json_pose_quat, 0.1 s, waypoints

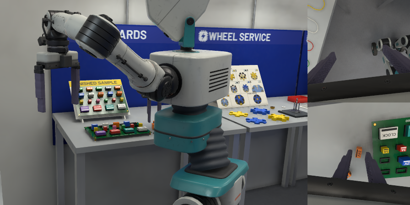R 392 -308 52, 0 0 -100, 73 68 0, 36. L 309 391 270, 0 0 -100, 0 -100 0, 128. Base. Camera -524 1145 529, 52 -82 -22, -84 -54 3
{"right": {"position": [0.392, -0.308, 0.052], "rotation": [0.002, 0.400, 0.917, -0.001], "gripper": 0.036}, "left": {"position": [0.309, 0.391, 0.270], "rotation": [0.000, 1.000, 0.001, 0.001], "gripper": 0.128}, "base": [0.000, 0.000, 0.000]}

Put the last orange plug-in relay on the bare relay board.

{"right": {"position": [0.392, -0.308, 0.024], "rotation": [0.000, 0.396, 0.918, -0.002]}, "left": {"position": [0.309, 0.392, 0.270]}}
